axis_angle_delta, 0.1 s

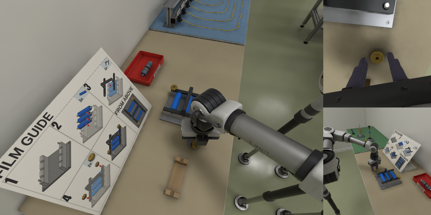R 569 186 32, 0 0 -100, -95 -31 0, 40. Base. Camera 590 429 576, 22 -52 -82, -94 -33 -4

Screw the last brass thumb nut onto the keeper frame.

position: 0.0 0.1 -0.9
base: 0.0 0.0 0.0
